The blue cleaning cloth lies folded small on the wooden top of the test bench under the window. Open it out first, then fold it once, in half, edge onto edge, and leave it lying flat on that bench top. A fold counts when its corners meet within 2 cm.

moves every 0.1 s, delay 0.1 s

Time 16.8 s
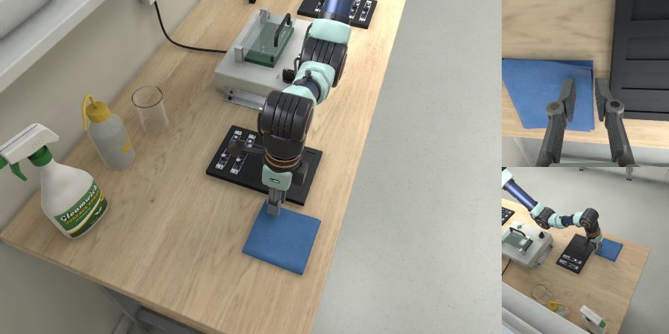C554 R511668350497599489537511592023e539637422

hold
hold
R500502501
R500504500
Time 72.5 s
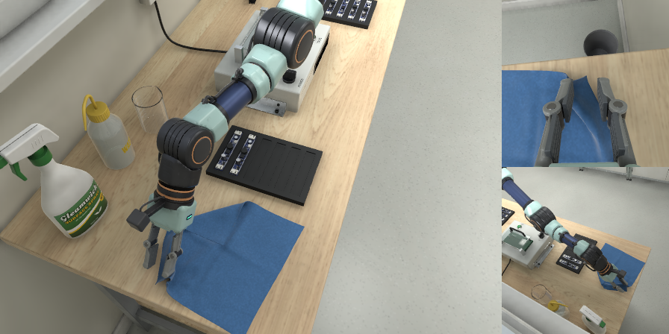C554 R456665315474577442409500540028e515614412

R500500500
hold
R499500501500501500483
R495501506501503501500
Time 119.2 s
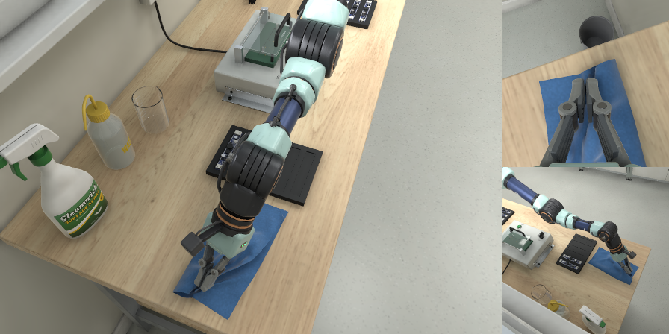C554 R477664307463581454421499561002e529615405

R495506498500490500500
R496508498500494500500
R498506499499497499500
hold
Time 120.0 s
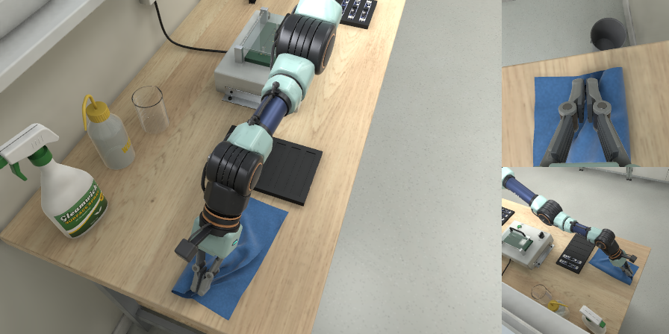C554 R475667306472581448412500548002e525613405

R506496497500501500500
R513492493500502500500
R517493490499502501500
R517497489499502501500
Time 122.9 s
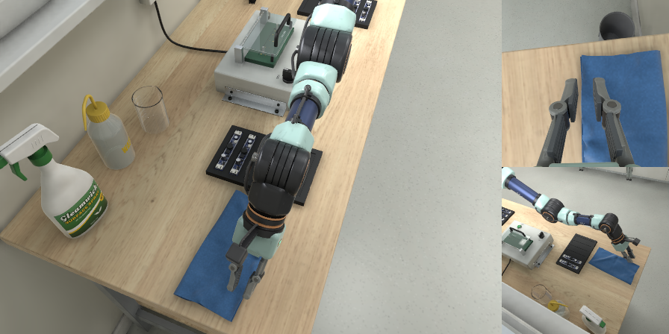C554 R494662306474584452410496542018e535619405

R511502520510486499500
R510501520510486500500
R511501520510486499500
R511501520510486499500
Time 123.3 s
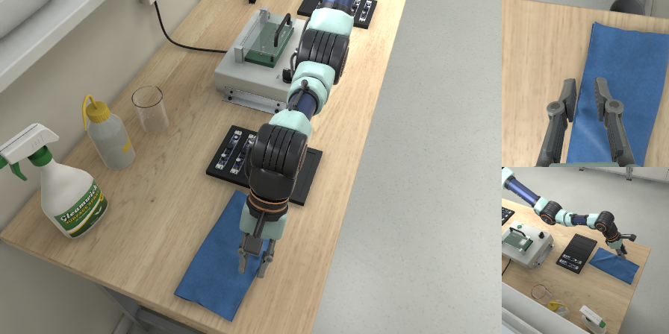C554 R500663316485591461402492519022e535624409

R510501520510486499500
R511501520510486499500
R511500521510486500500
R511500521510486500500
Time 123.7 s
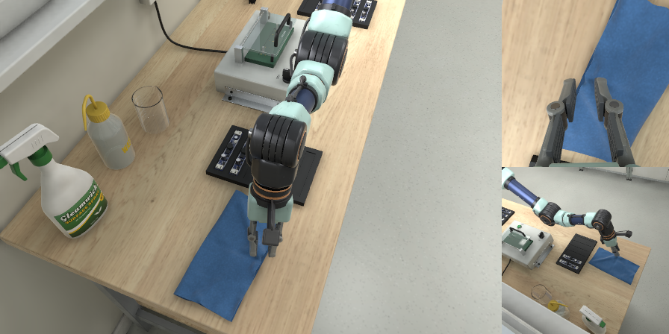C554 R505663325492595471400491497022e535626411

R511501521510486499500
R511501520510486499504
R511501520511486499500
R511500520510486499500
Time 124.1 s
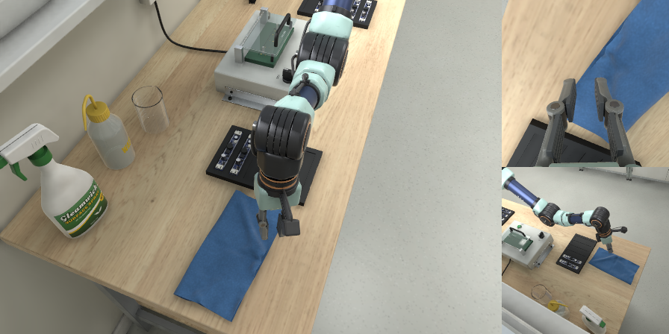C554 R509663334498599484403494475026e536627412

R510500520510486499497
R510502520510487500500
R508507515508489500500
R506512511506493499500
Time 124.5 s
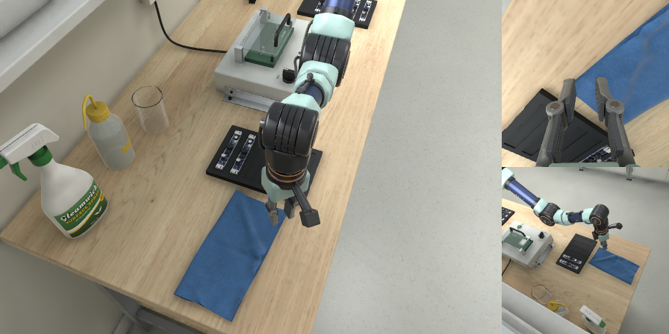C554 R513663341499600496409498458023e537628412

R503509506503496500500
R501503502
hold
R499500500500500499504
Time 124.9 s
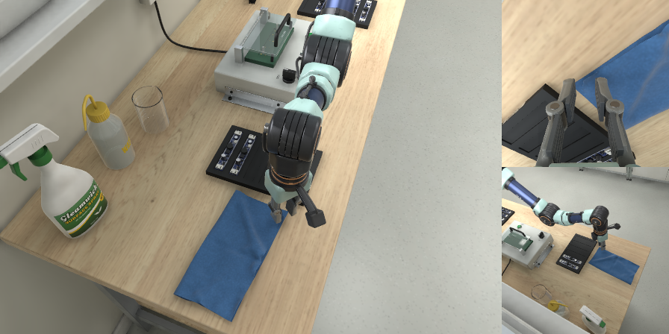C554 R514666343500600499412499453023e538629413

hold
hold
R500501501501500501495
R499502503
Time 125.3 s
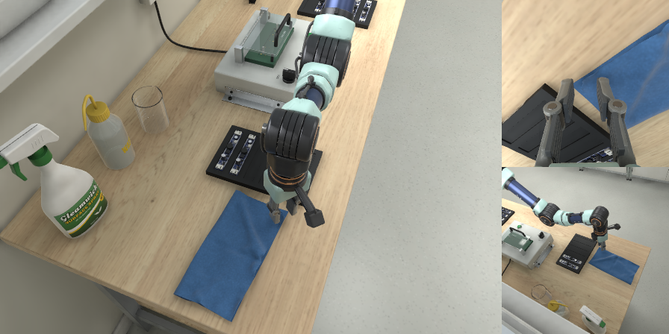C554 R514666343500600499412500453027e538629413

R500505503
R500508501
R500509500
R500508500500500500493
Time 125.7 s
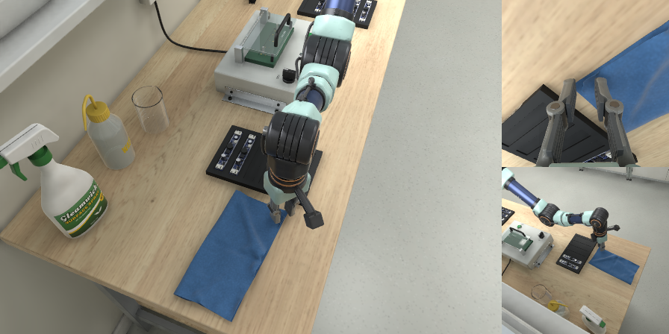C554 R514669344500600500412500453022e538630414

R499506500
R497502499500500500493
R496501498
R497501498500500500496
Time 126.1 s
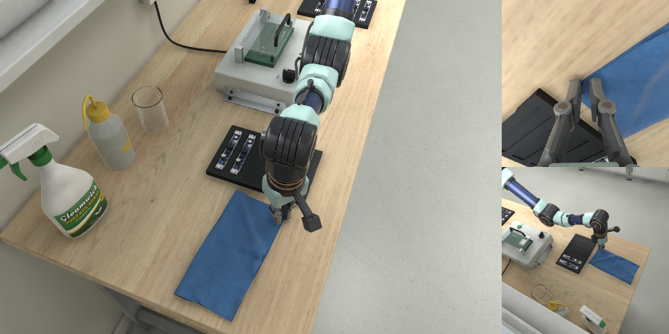C554 R513671344500600500412500453009e538630414

R497501498
R497500499
R497500499500500500495
hold
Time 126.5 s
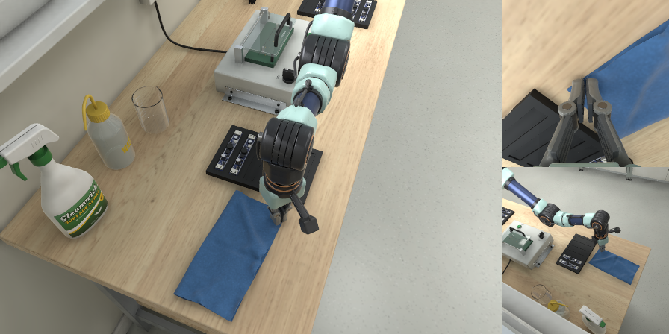C554 R512671343500600500412500453002e537629413

hold
R500500500
R499499500
R499497500
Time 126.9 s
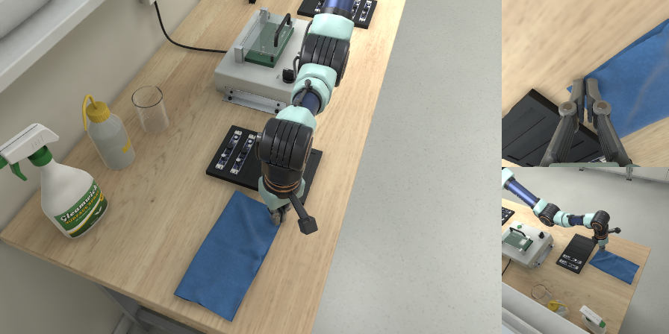C554 R512671343500600500412500453002e537629413

R499494499
R499493499
R499495499
hold
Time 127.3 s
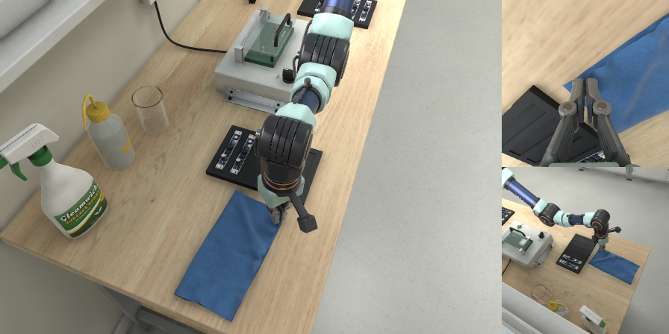C554 R511668342500600500412500453001e536628412

hold
hold
R504500503
R507501507
R508503508
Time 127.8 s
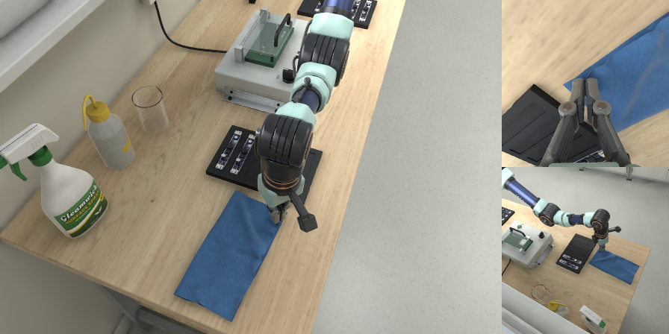C554 R512668343499600500412500453001e537630414

R506504505
R504504502
R502503501
hold
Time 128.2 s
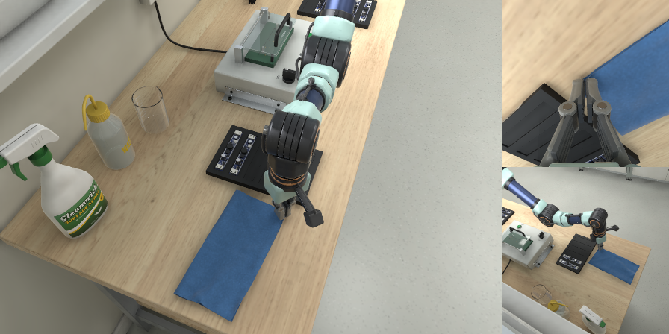C554 R514670345499600500412500453001e538631415

hold
hold
R500500500500500500518
R500499500
hold
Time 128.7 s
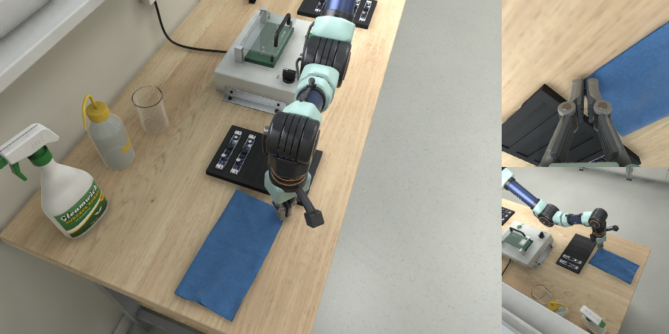C554 R514670345500600500412500453005e538631415

R500497500499500500500
R501488499494500501500
R504479496489500503514
R514475490487500503500
